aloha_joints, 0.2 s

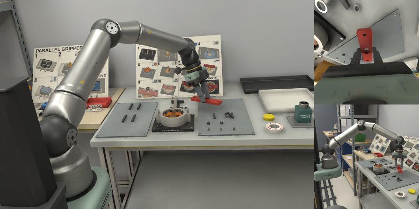R joints 12 51 -37 72 8 61 79, 539 -405 56, -17 -31 -93, 88 -48 0, 33. Torso joints 477. Base. Camera -603 -403 518, 91 16 -39, 14 -99 -10
[0.201, 0.884, -0.640, 1.264, 0.134, 1.056, 1.380, 0.30, 0.477, 0.000, 0.000, 0.000]

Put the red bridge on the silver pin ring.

[0.158, 0.773, -0.656, 1.347, 0.093, 1.060, 1.326, 0.00, 0.477, 0.000, 0.000, 0.000]
